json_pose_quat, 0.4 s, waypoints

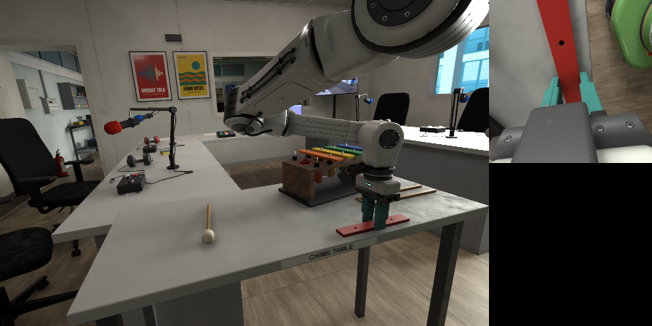R 462 -253 15, 0 0 -100, -93 37 0, 30. Base. Camera 218 346 340, 77 -59 -25, -62 -78 -6
{"arm": {"position": [0.462, -0.253, 0.015], "rotation": [0.000, 0.561, -0.827, 0.001], "gripper": 0.030}, "base": [0.000, 0.000, 0.000]}

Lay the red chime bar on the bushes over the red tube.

{"arm": {"position": [0.462, -0.253, 0.030], "rotation": [0.001, 0.538, -0.843, 0.000], "gripper": 0.000}}
